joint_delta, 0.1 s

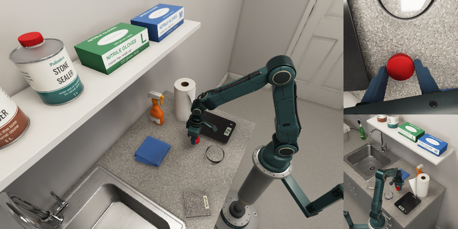R joints 28 18 118 0 44 8, 337 -177 66, 0 0 -100, 59 81 0, 45. Camera 546 331 819, -13 -67 -73, -97 23 -4

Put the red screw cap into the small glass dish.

R461423584500493579494
